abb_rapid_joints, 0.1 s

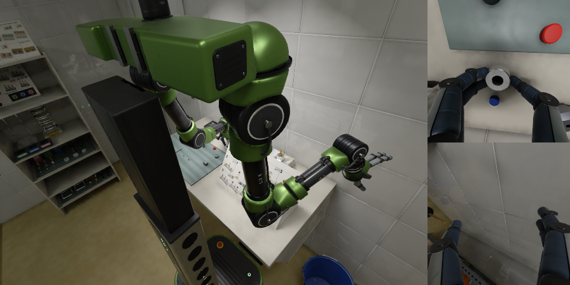R joints 24 -1 120 -6 -99 -5, 539 -436 294, 78 -37 -50, 51 -9 86, 126, tips 0 -75 146, 12 74 147, -12 74 147. L joints 11 12 67 -35 -72 -97, 522 357 20, -1 -9 -100, 9 99 -9, 34, tips 0 26 145, 12 -25 146, -12 -25 146. Torso joints 770. Base. Camera -224 -472 939, 48 63 -61, 73 -67 -12
T_ROB_R: MoveAbsJ [23.6,-1.3,120.2,-5.7,-98.8,-5.3], vmax, fine, tool0;
T_ROB_R: g_MoveTo 126.1;
T_ROB_R: Set_thumb [0.0,-74.9,145.6];
T_ROB_R: Set_index [11.5,73.7,146.7];
T_ROB_R: Set_middle [-11.5,73.7,146.7];
T_ROB_L: MoveAbsJ [11.1,12.0,66.9,-35.4,-71.5,-97.0], vmax, fine, tool0;
T_ROB_L: g_MoveTo 33.6;
T_ROB_L: Set_thumb [0.0,25.7,144.5];
T_ROB_L: Set_index [11.5,-25.1,146.4];
T_ROB_L: Set_middle [-11.5,-25.0,146.0];
Set_torso [769.5];
Set_base [0.0,0.0,0.0];

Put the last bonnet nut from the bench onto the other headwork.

T_ROB_R: Set_thumb [0.0,-74.8,145.6];
T_ROB_R: Set_index [11.5,73.6,146.8];
T_ROB_R: Set_middle [-11.5,73.6,146.8];
T_ROB_L: MoveAbsJ [10.4,11.2,72.1,-34.7,-75.6,-99.0], vmax, fine, tool0;
T_ROB_L: g_MoveTo 18.6;
T_ROB_L: Set_thumb [0.0,15.5,142.4];
T_ROB_L: Set_index [11.5,-16.1,144.3];
T_ROB_L: Set_middle [-11.5,-17.0,144.0];
